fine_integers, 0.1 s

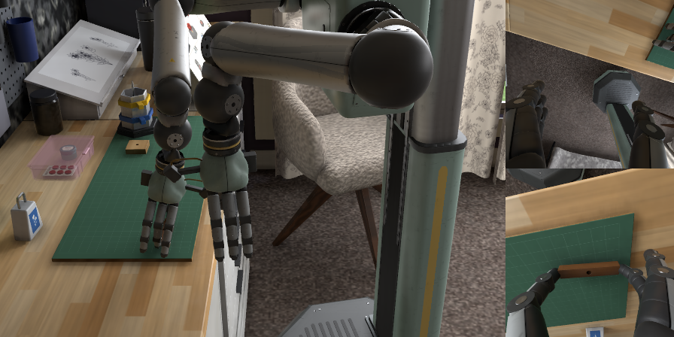R 489 61 38, 17 -3 -99, 31 95 2, 87, tips 0 -54 145, 23 85 142, 0 51 147, -23 79 144. L 379 341 215, 0 0 -100, 0 -100 0, 126, tips 0 76 145, 23 -74 147, 0 -74 147, -23 -74 147. Base. Camera 470 1270 841, -13 -86 -49, -99 17 -3
48896,6057,3778,4637,29329,-46,8712,0,-5420,14489,2303,8488,14203,0,5062,14680,-2303,7937,14414,37863,34143,21500,31411,8,-48,12610,0,7574,14486,2303,-7408,14653,0,-7408,14653,-2303,-7408,14653,0,0,0

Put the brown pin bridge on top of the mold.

48927,6064,4236,4633,29327,-46,7148,0,-4025,14484,2303,8146,14351,0,2812,14527,-2303,7795,14495,37871,34164,21479,31418,7,-31,12610,0,7575,14485,2303,-7408,14653,0,-7408,14653,-2303,-7408,14653,3,1,1
